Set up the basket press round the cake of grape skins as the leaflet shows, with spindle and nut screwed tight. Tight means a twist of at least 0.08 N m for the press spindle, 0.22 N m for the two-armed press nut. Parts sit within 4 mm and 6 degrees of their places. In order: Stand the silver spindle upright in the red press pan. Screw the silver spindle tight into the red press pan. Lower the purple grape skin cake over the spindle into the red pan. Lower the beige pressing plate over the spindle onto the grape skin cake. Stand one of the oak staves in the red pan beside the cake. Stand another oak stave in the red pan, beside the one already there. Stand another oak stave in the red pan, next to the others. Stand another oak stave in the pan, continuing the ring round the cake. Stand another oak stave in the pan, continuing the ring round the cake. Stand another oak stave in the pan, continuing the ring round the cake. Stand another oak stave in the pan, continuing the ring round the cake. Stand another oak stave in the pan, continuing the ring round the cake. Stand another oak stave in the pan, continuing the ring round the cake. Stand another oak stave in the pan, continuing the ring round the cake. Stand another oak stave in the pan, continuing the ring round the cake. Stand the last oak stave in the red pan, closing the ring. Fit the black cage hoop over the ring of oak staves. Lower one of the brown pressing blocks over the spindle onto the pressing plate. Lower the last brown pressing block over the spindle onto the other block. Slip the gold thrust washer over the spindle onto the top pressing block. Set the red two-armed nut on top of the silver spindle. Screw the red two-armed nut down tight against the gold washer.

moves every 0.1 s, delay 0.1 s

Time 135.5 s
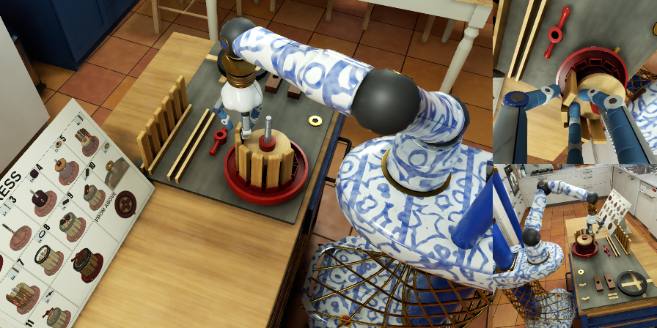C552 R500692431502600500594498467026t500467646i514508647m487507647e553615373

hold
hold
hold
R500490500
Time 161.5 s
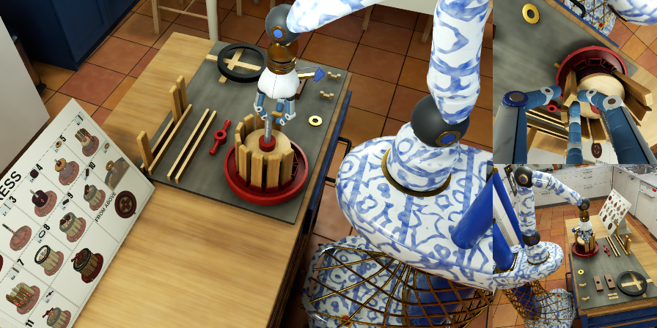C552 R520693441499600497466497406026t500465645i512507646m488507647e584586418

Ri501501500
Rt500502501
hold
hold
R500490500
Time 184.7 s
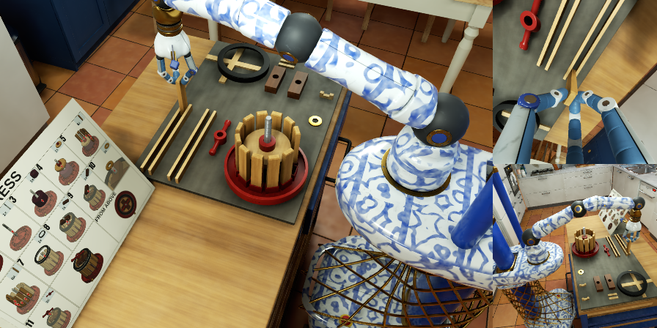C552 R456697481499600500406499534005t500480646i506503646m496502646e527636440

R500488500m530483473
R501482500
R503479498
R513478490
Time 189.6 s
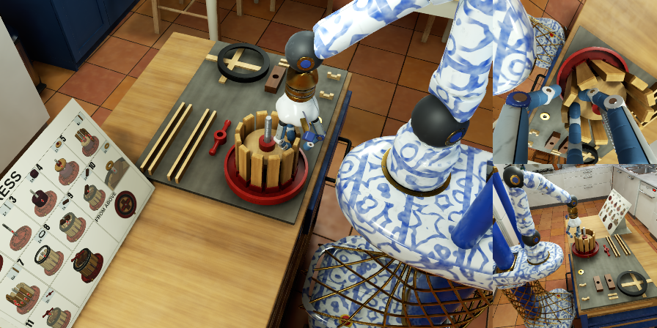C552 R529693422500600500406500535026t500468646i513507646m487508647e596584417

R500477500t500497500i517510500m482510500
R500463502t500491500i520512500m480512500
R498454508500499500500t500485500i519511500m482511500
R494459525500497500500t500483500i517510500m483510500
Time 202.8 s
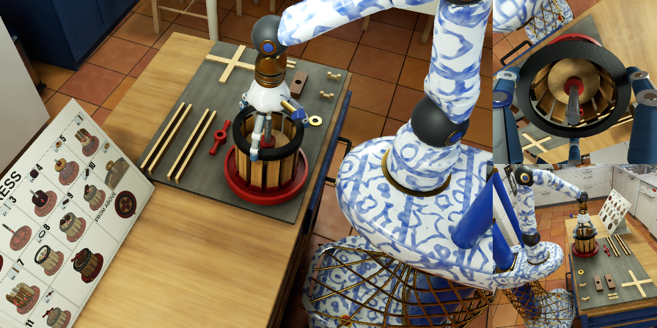C552 R514689427501600500401501484142t500411642i575542643m427541644e583586412

R501507500t502532508i466471507
R501508500t502532508m523484507
R500506500t502532508
Rt502532508
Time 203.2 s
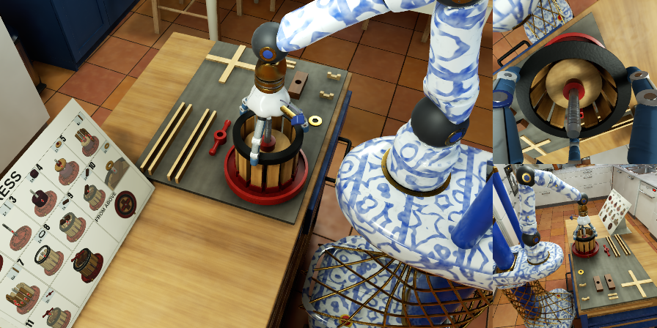C552 R514693427500600500401500484142t500411642i575542643m427541644e581587412

Rt502532508
Rt502532508
Rt502532508i467471507
Rt501516506i483486507m511492505
Rt500499500i500500501m500500501
Rt500499499i501500499m499500500
R500499500t500499499i501500499m499500500
R500498500t500499499i501500499m499500500
R500498500t500498499i502501499m499501500
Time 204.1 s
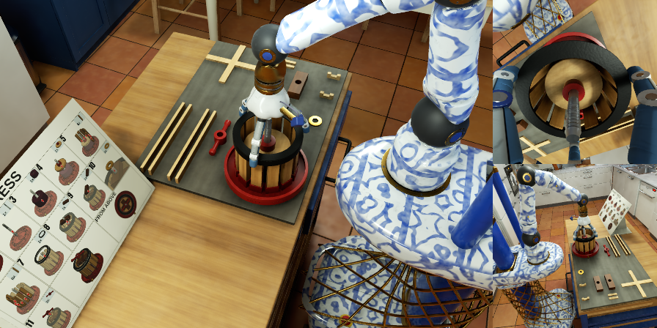C552 R514693427500600500401500484142t500408640i577544642m424543643e581587412

R500494500t500494496i508505493m492506494
R500487500t500491493i514509490m488508490
R500477500t500493495i511507492m491506492
R501467500t500497497i505504496
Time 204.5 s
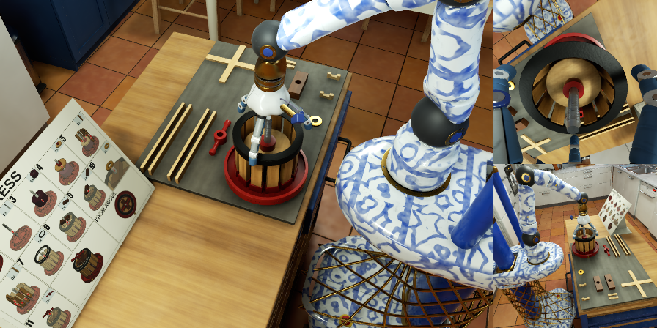C552 R514688427500600500401500484142t500401635i587550635m415548637e584586413

R501467501i499500500
R500474500t500501500i497499501
R499484500
hold
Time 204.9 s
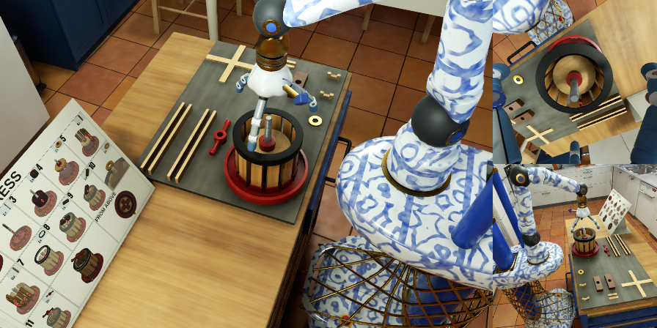C552 R514676427500600500401500484142t500400634i587551634m413550635e589585415

R500499500t500500501
hold
hold
R501490503t500505504i495497505m505498504
R503481508500501500500t500510507i490494508m509495507
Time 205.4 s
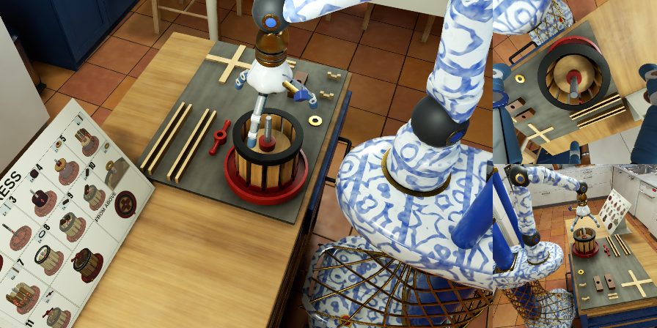C552 R514675427501600500401501484142t500400635i587550634m413550635e590585415

R508482527501505500500t500513509i490494509m510494508
R514489547501509500500t500512508i489494508m511494508
R518496559500511500500t500510505i489494505m510494506
R520500563500511500500t500509502i488493503m510494504
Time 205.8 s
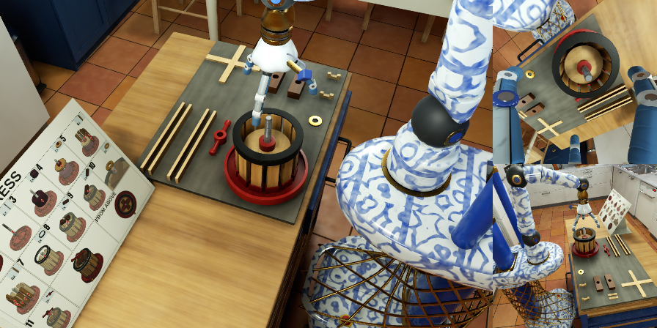C552 R518668441500600500400500493142t500414645i575544644m424544644e593585418

R520502564500512500500t500508501i490494502m510494502
R519502565501512500500i491495501m509495501
R519503564501512499500t500503500i490494500m511494500e474505502
R520504564501512499500t500504500i490494500m510494500e466507504
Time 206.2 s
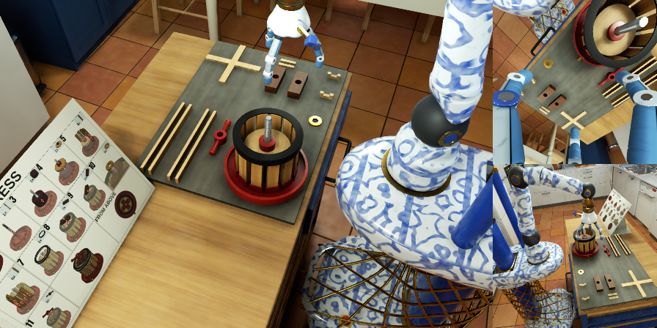C552 R527669469500600499401500511132t500423647i562536647m437536647e586586420

R519511561501511500500t500509500i490494500m510494500e462510510
R518521557501510500500t500510500i490494500m510494500
R513535545501508500500t500510500i490494500m510494500
R509546532502506500500t500509500i490494500m510494500
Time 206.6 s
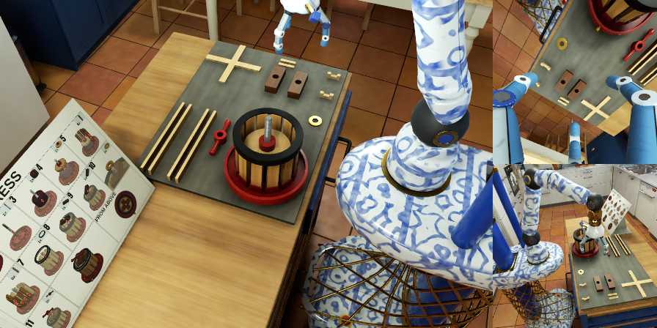C552 R535676494500600499404501527106t500434647i550529647m449529647e569592427

R506552521502504500500t500509500i490494500m510494500
R504554515t500509500i490494500m510494500
R504554513501502501500t500509500i491495500m510494500
R504551512501502501500t500509500i496498500m504498500
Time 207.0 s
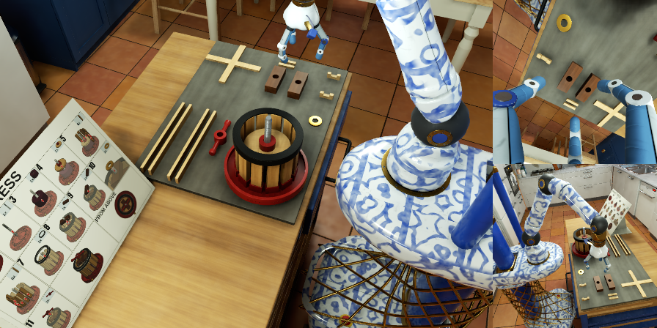C552 R537698503500600499405501532080t500445647i538522647m461522647e558599436

R503540509501502500500t500509500i496498500m505498500e482518516
R502529506t500511500e487514511
R500515502t500502499i496498499m504498499e494507506
Rt500510498i485491496m515491496e499501501
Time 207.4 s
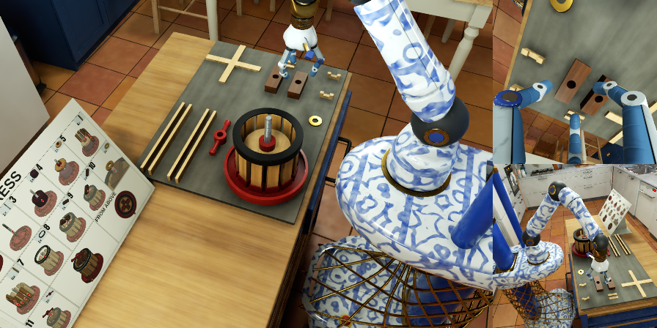C552 R539714507501600500406501534065t500457647i533519647m466520647e553605442

Rt500504500i500499500m500499500
R500500500i503502501
R500501500t500501501m493504502
R500506500
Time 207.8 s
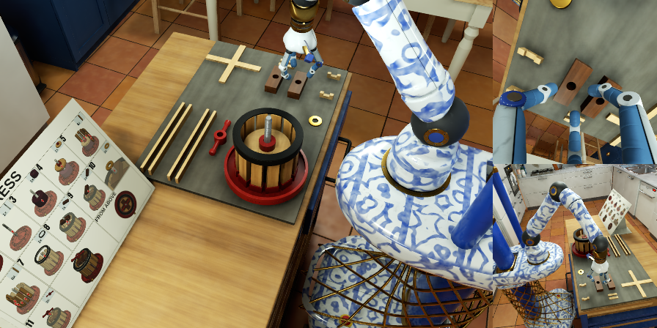C552 R539714507500600500406500534057t500461646i531518646m469517646e553605442

R500512500
R499518500500501501500
R499520499
R500518500
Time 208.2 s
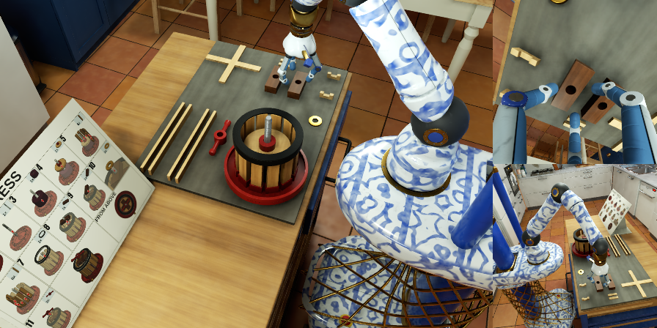C552 R538720507500600500406500535059t500462647i532519647m467519647e551608444

R500514500
R500507500500500500500
hold
hold
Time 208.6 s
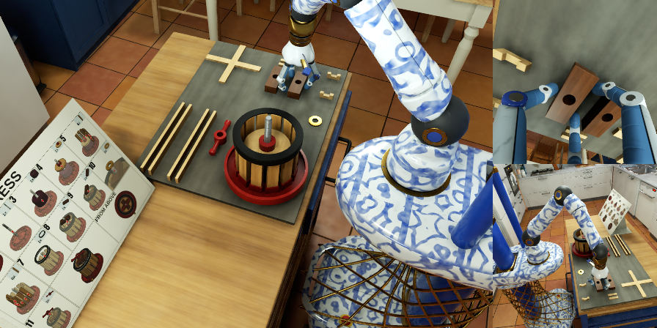C552 R538725507500600500406500535059t500462647i532519647m467519647e550610446

Rt500503500i498498500m503499500
Rt500505500i496497500m505497500
Rt500505500
Rt500505500i496498500m504497500
Rt500500499i496498500m505497500
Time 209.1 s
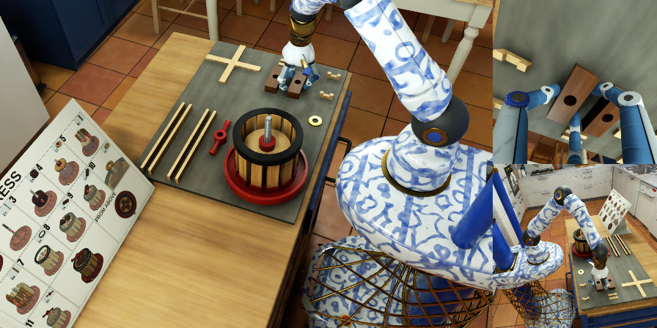C552 R538725507500600500406500535051t500466647i529517647m471517647e550610446

Rt500499500i496497500m500500499
Ri496497500m499500500
Ri495497500
Ri495497500
